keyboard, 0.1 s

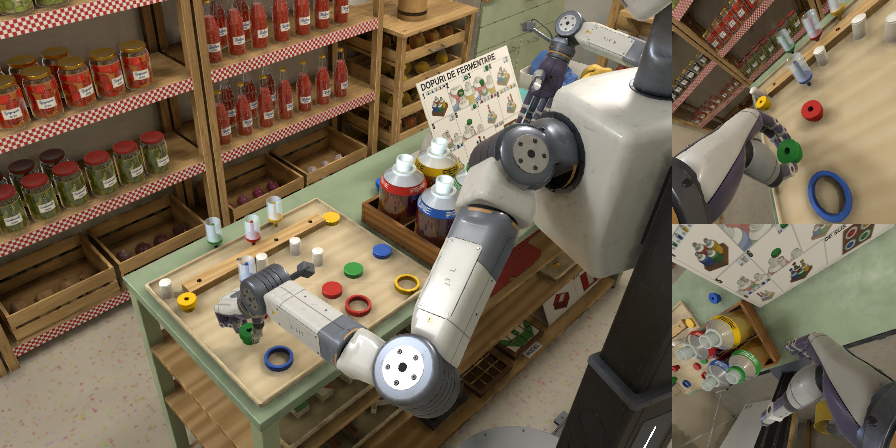R 489 693 1408, -48 33 -81, -1 92 39, 96, tips 15 -12 123, 21 106 124, 4 106 125, -13 107 122, -28 104 102. L -174 908 841, 0 100 0, 67 0 -74, 30, tips 15 -22 124, 23 -69 126, 4 -66 125, -10 -41 59, -21 -40 54. Base. Camera 963, 0 61 80, 100 0 0

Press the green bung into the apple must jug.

L> r18 x15
